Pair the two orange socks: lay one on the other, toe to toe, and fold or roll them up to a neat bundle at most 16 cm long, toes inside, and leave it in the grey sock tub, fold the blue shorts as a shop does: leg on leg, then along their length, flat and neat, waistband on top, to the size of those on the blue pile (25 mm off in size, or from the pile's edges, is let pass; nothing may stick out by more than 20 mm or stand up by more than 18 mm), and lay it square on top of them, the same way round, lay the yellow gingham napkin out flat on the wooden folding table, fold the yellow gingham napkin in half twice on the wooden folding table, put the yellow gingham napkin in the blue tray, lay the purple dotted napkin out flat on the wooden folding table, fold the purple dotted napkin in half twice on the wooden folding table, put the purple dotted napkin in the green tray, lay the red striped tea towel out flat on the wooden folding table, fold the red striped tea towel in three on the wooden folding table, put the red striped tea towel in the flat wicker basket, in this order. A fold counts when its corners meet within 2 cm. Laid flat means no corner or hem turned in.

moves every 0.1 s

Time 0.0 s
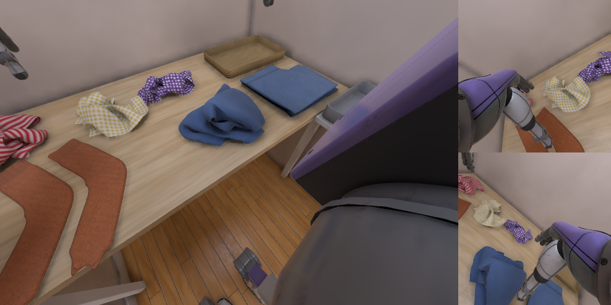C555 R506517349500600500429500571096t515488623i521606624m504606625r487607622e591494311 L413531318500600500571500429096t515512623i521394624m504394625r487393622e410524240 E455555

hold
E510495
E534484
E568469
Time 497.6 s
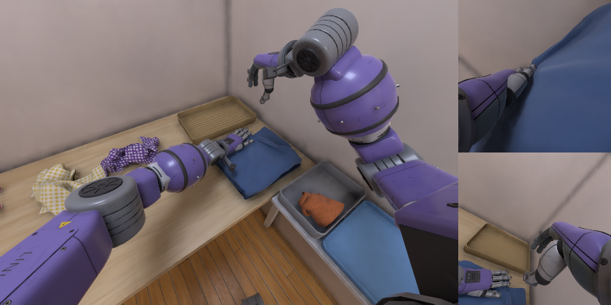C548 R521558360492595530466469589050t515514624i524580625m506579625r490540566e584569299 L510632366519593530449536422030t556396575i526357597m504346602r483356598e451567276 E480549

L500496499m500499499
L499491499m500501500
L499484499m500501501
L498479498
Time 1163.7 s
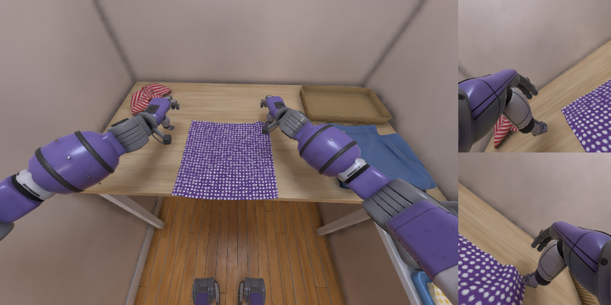C554 R538615383493587549487450586060t514509625i524584626m506585625r490540566e583579273 L449603363507585552489553416060t515491624i524416626m506416625r490460566e395567259 E500554

R497509507
R499509502
R501509500
R501508499
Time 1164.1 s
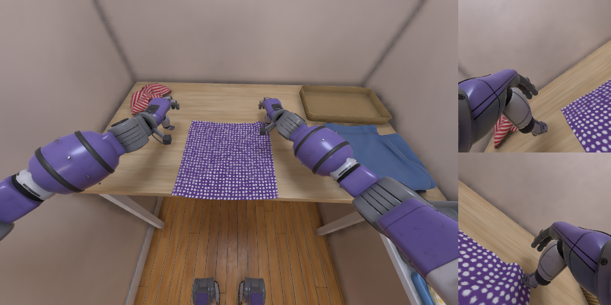C554 R538619384493587549487450586060t514509625i524584626m506585625r490540566e580580274 L449602363507585552489553416060t515491624i524416626m506416625r490460566e395567259 E500554

R500507500
R500506500
R500505500t501499500 L500501500
hold
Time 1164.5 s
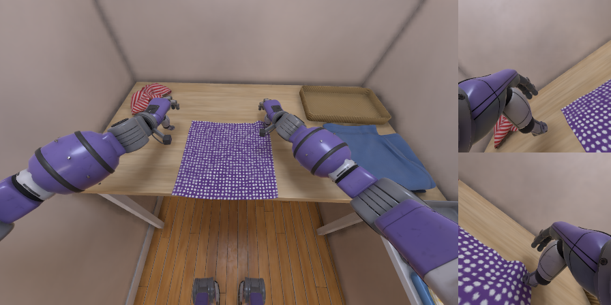C554 R538620385493587549487450586058t514512624i524584626m506585625r490540566e579581274 L449603363507585552489553416060t515491624i524416626m506416625r490460566e395567260 E500554

Rt501497500
Rt501496500
hold
Rt501495500
R502504500
R504504500t502494500
R505504499
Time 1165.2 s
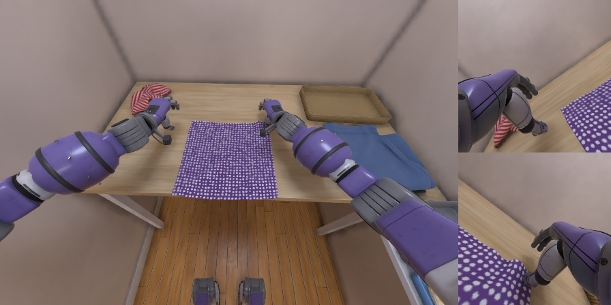C554 R538620385493587549487450586058t516512624i524584626m506585625r490540566e580581274 L449603363507585552489553416060t515491624i524416626m506416625r490460566e395567259 E500554

R505504499t500493500
R505504499
R506504499500500500500t497492500
R506503499
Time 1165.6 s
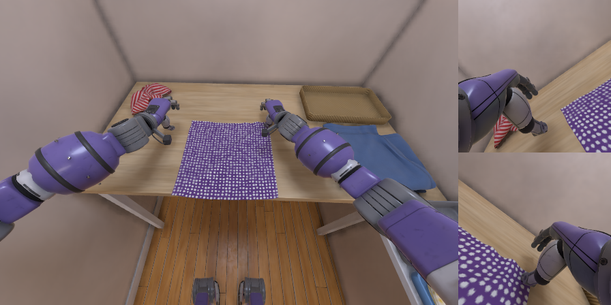C554 R540620384492587549487450586058t518511624i524584626m506585625r490540566e581581274 L449603363507585552489553416060t515491624i524416626m506416625r490460566e395567259 E500554

R506501499t496491500
R504497499t496492500
R502493499t496493500e507495501
R500490499
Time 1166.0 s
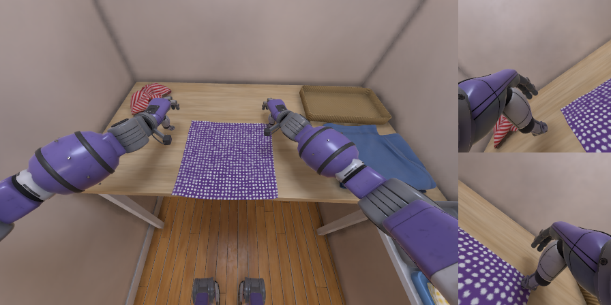C554 R541619384492587549487450586065t514504624i524584626m506585625r490540566e583579274 L449603363507585552489553416060t515491624i524416626m506416625r490460566e395567259 E500554

R500488499t500503500
R503488493t502506500
R506487487
R508487482
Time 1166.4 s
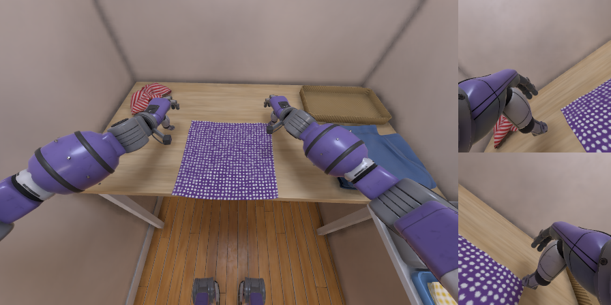C554 R542613381493587549487450586061t515508624i524584626m506585625r490540566e588578272 L449603363507585552489553416060t515491624i524416626m506416625r490460566e395567259 E500554

R508486480
R509486479
R508486481
R504492489
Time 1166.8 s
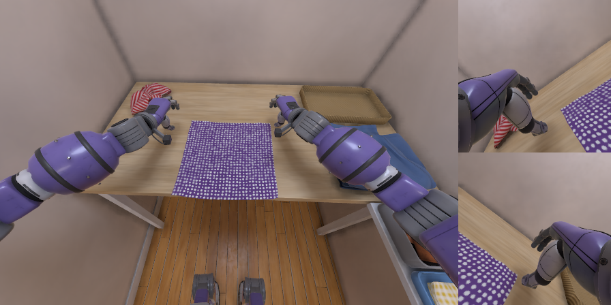C554 R546607372493587550487450586061t515509624i524584626m506585625r490540566e595576266 L449603363507585552489553416060t515491624i524416626m506416625r490460566e395567259 E500554

hold
R500501500
hold
B499500500
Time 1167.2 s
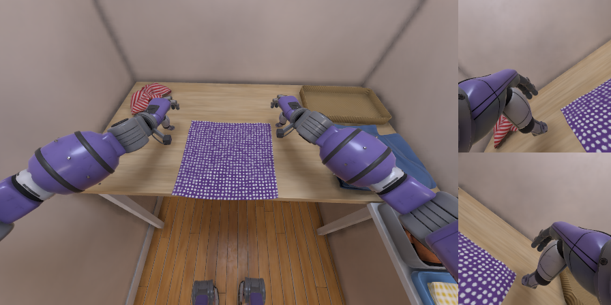C554 R546607371492587549487450586061t515509624i524584626m506585625r490540566e596576265 L449603363507585552489553416060t515491624i524416626m506416625r490460566e395567259 E500554

B491501500
B477503500
B461504500
B450505501
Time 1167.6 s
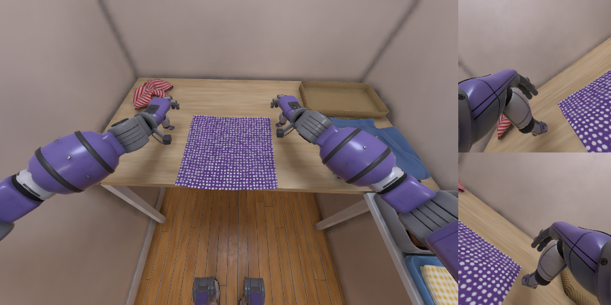C554 R546607371492587549487450586061t515509624i524584626m506585625r490540566e597576267 L449603363507585552489553416060t515491624i524416626m506416625r490460566e395567262 E500555

B446506501
B448506501
B457505500
B469504500
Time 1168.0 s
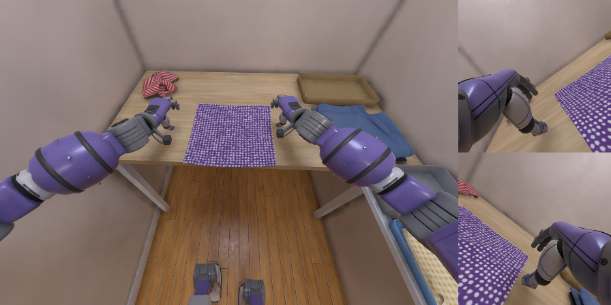C554 R546606372493587550487450586061t515509624i524584626m506585625r490540566e597576267 L449602363507585553489553416060t515491624i524416626m506416625r490460566e395568262 E500554

B486502500
R500502503
hold
hold
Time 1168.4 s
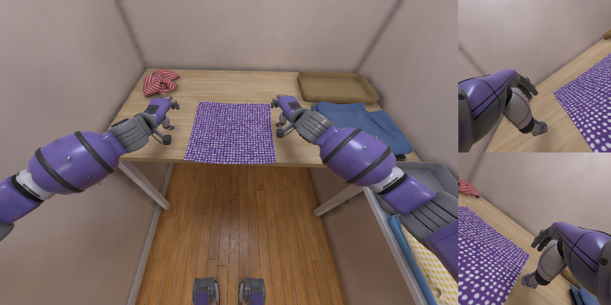C554 R546607371492587549487450586061t515509624i524584626m506585625r490540566e596576264 L449603363507585552489553416060t515491624i524416626m506416625r490460566e395567258 E500554

hold
hold
hold
hold
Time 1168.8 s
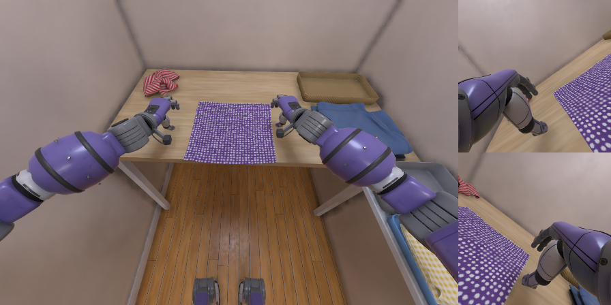C554 R546607371492587549487450586061t515509624i524584626m506585625r490540566e596576265 L449603363507585552489553416060t515491624i524416626m506416625r490460566e395567259 E500554

hold
hold
R498502495 L503502497500501500500
R496504490501499500500 L506505494501502500500
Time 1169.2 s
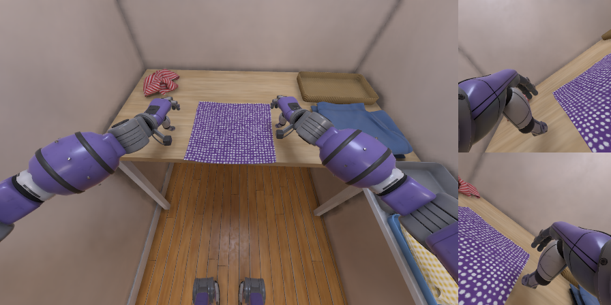C554 R546607370492587549487450586061t515509624i524584626m506585625r490540566e596576264 L450603362507585552488553416060t515491624i524416626m506416625r490460566e395568259 E500554

R494506483502498500500 L509508491502503500500
R493507479503498501500 L512510489502504499500
R492508478503498501500 L514511488502504499500
R492508477503498500500 L514512487502504499500
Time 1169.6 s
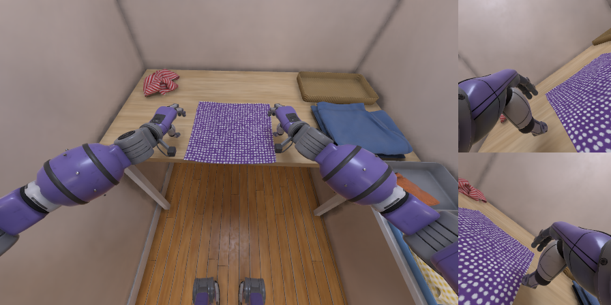C554 R542610361490584553485446583061t515509624i524584626m506585625r490540566e597580257 L455607358511583554484555418060t515491624i524416626m506416625r490460566e396571256 E500554

R492507478503498500500 L513511487502504500500
R491507478503497501500 L513510487502505500500
R490508478503497501500 L514510487502505499500
R491508478502498500500 L513511488502504499500
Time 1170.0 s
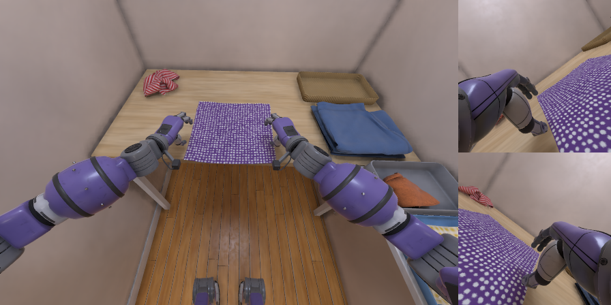C554 R539613352488582556482443580061t515509624i524584626m506585625r490540566e597584248 L461612352515582556479558421060t515491624i524416626m506416625r490460566e397575252 E500554

R493507482502499500500e500505486 L510510490501503500500
R495505487502499500500e500503489 L507507493501502500500
L504503497
R499501498 L501502499500501500500
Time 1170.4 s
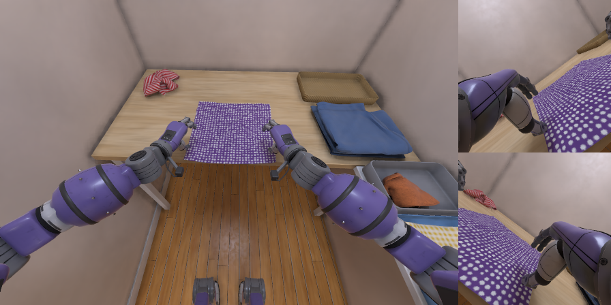C554 R537615347487581557481441579061t515509624i524584626m506585625r490540566e597586244 L464614350517581557477559423060t515491624i524416626m506416625r490460566e399578250 E500554

R500500500
hold
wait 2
R500500501
hold
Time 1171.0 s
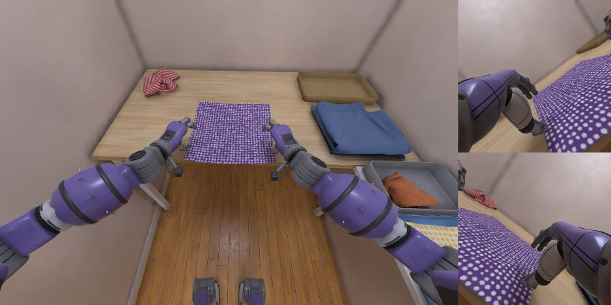C554 R537615347487581557481441579061t515509624i524584626m506585625r490540566e597586244 L464614350517581556476559423060t515491624i524416626m506416625r490460566e399578250 E500554

hold
hold
R500501500 L500501500
R500503500 L500503500
R500505500 L501505500
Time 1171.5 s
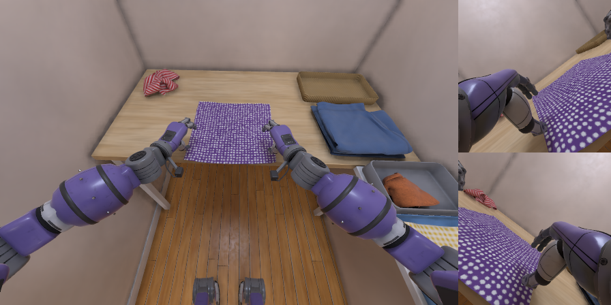C554 R537616348487581557481441579061t515509624i524584626m506585625r490540566e597586244 L464615350517581556476559423060t515491624i524416626m506416625r490460566e399578250 E500554

R500506500 L501507501
R501506500 L501507501
R501507500 L501507500
R500507500 L501507499
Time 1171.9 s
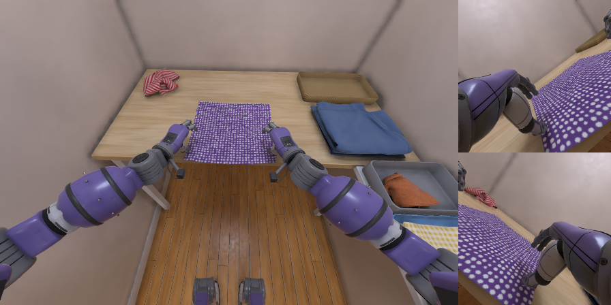C554 R537618348487581557481441579061t515509624i524584626m506585625r490540566e596587243 L464618350517581556476559423060t515491624i524416626m506416625r490460566e400580249 E500554

R500506500 L501507499
R500505500 L500506500
R500504500 L500504501
hold
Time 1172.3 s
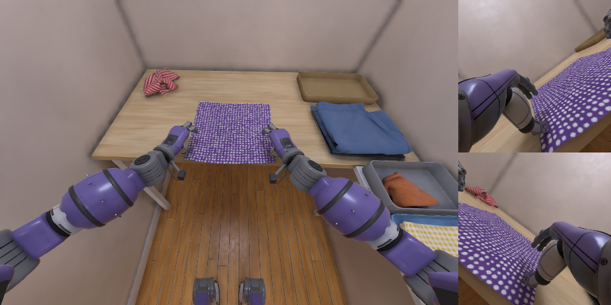C554 R537620348487581557481441579058t515511624i524584626m506585625r490540566e595588243 L464620350517581556477559423058t515489624i524416626m506416625r490460566e401581249 E500554

hold
L500503501
Rt500497500
L500503500t500503501
R500502498t500496500 L500503499
R500502496 L500503497t499505501e498500498
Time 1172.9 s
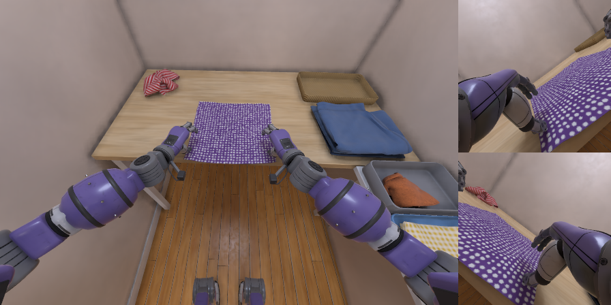C554 R537620347487581557481441579057t515512624i524584626m506585625r490540566e595588242 L464620350517581556476559423057t515487625i524416626m506416625r490460566e401581248 E500554

R500502494t500495500 L499503495t500506500
R500502494t500494500 L499502494
R500502494t500493500 L499502493t500509500
R500502494 L499503494t500509499
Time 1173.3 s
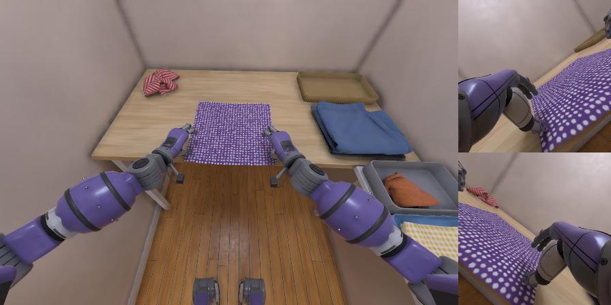C554 R537620344487581557481441579057t515512624i524584626m506585625r490540566e596588240 L464620347517581557476559423057t515487625i524416626m506416625r490460566e400581247 E500554

R500501494t500492500 L499503494t500509499
R500501494t500492500 L500501494t500510499
R500498496t501492500 L500497496t500511500
R500494498t501492500 L500494498
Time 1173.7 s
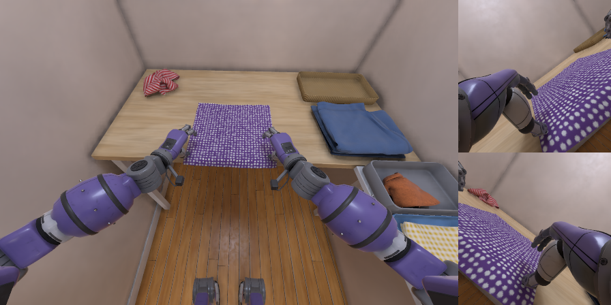C554 R537619342487581557481441579062t515507624i524584626m506585625r490540566e596588238 L464619345517581556477559423063t515494624i524416626m506416625r490460566e399580246 E500554

R500491500 L500491500
R500490500t499500500 L500489500t500501500
R500494500t500505500 Lt500495500
L500498500t500494500
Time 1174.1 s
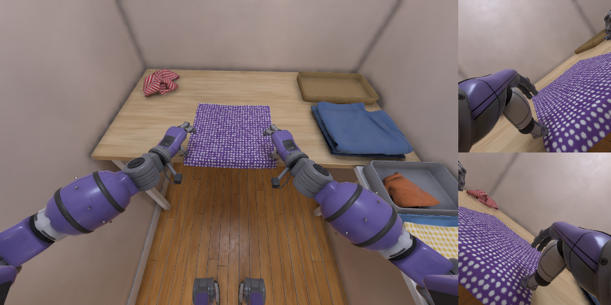C554 R537616342487581557481441579063t515507624i524584626m506585625r490540566e598587239 L464616345517581556476559423064t515495624i524416626m506416625r490460566e398578246 E500554

Rt500504500 Lt500495500
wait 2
Lt500499500
Rt500499500i500502500m500501500 Lt500501500i500498500m500498500
R501500497t500495500i500505500m500505500 L500500497t500504500i500495500m500495500
R501499493501499501500 L500499493501500499500
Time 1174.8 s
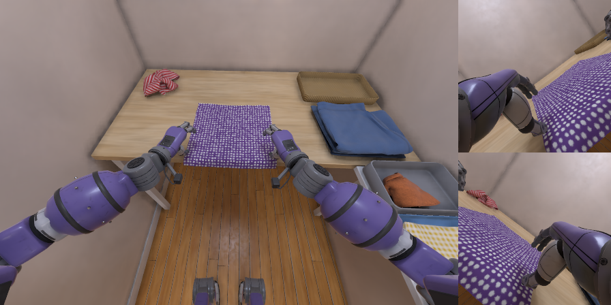C554 R537616342487581557481441579064t515508624i524586626m506586625r490540566e598587239 L464615345517581556476559423064t515493624i524414626m506414625r490460566e397578246 E500554

R502498487502499501500 L500498487502501499500t500503500
R502498482503500501500 L499498482503501499500
R502498480504500501500 L499498479504501499500
R502499480504499501500e501500476 L499499479504502499500e496500479
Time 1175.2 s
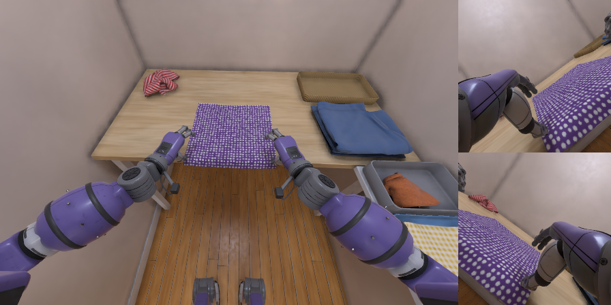C554 R538615335485578561482438576070t515504624i524589626m506589625r490540566e599587230 L463614338519578559476562425070t515495624i524411626m506411625r490460566e396579238 E500554

R502501481503499501500e501499478 L499501481503502499500
R502504482503499500500e498501477 L499503482502501499500
R503508483502500500500 L498508483
R503512485 L498511485501500500500
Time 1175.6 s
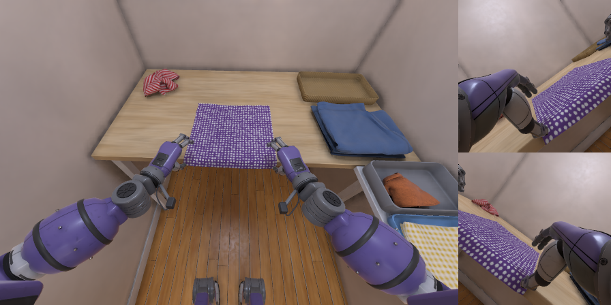C554 R539616327484576564481434573070t515504624i524589626m506589625r490540566e598587221 L463616330521576562476565428070t515495624i524411626m506411625r490460566e395579230 E500554

R501515489 L499514489
R501517493 L499517493
R500519497 L499519497
R500519501 L500520500
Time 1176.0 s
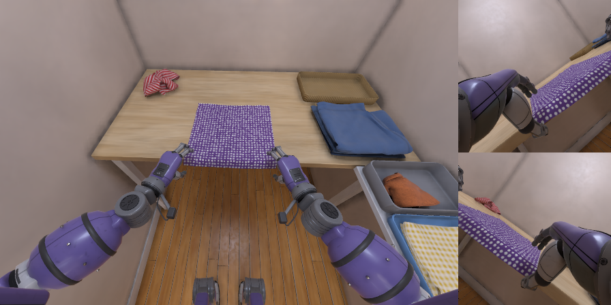C554 R539623324484575564481434573070t515504624i524589626m506589625r490540566e593590214 L462623327521576562476565428070t515495624i524411626m506411625r490460566e399583224 E500554

R499517504 L501517503
R499513505 L501513505
R498508508 L501509508
R498504510 L502504510
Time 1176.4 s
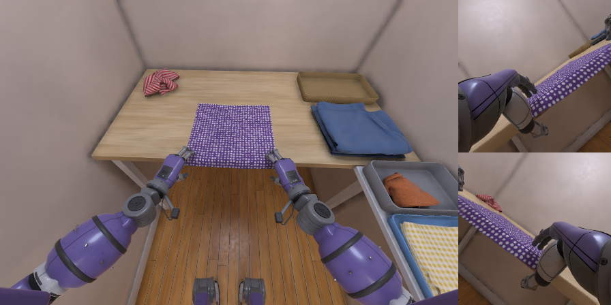C554 R539629326484575564481434573070t515504624i524589626m506589625r490540566e588594214 L463628329521576562476565428070t515495624i524411626m506411625r490460566e404588224 E500554

R499502511 L502502511
R499502510 L502502511e502501511
R498502511 L501502511e502501511
R498502511 L501501511e503502510
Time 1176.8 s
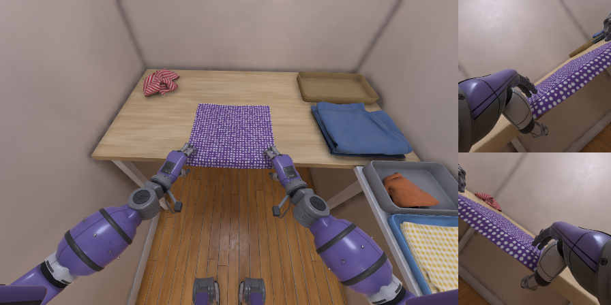C554 R538630331484575564481434573070t515504624i524589626m506589625r490540566e587595219 L464629334521576562476565428070t515495624i524411626m506411625r490460566e405589228 E500554

R498501509 L502501509e503502508
R499501506 L502501507e502501506
R499500504 L501501504e502501504
L500500502e501501501
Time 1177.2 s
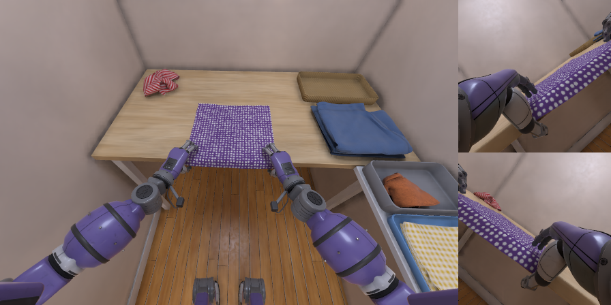C554 R538630334484575564481434573070t515504624i524589626m506589625r490540566e586596222 L464630337521576562476565428070t515495624i524411626m506411625r490460566e407590231 E500554

hold
hold
R501498499t500502500m500499500 L500498499t500498500m500501500
R501495498t500507500i500494500m500493500 L499496498t500493500i500505500m500507500
